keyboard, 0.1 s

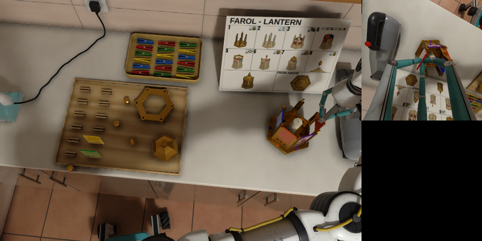R 454 946 379, -1 100 -2, -97 -1 22, 0, tips 0 -7 200, 5 5 199, -4 5 199. Base. Camera 2041, 0 93 36, 100 0 0

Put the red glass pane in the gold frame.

> f3 z11
